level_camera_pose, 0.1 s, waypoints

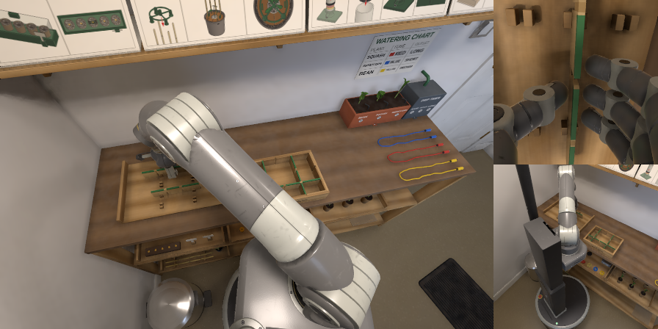R -316 831 505, -2 99 11, -21 -11 97, 14, tips 0 -20 176, 30 17 178, 0 17 178, -30 17 178. Base. Head 5 58. Camera 885, 0 85 53, 100 0 0
R421708376498599511479489597014t500500500i500500500m500500500r500500500 B500500500 E500500

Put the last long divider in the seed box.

R421708376497599511481488597003t500505500i500496500m500495500r500495500 E505500
